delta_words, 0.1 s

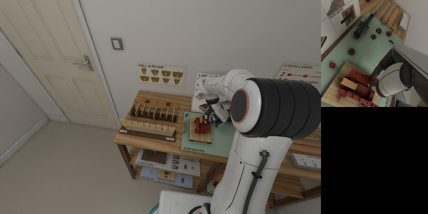R 305 641 523, -24 97 4, 94 24 -22, 0, tips 21 55 176, 23 80 177, 9 64 89, -14 61 80, -31 60 72. Base. Camera 1538, 0 70 72, 100 0 0

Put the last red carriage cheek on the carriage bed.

R left 1 down 6t502518494i503483493m500500500r499500500l501500500 B500500500
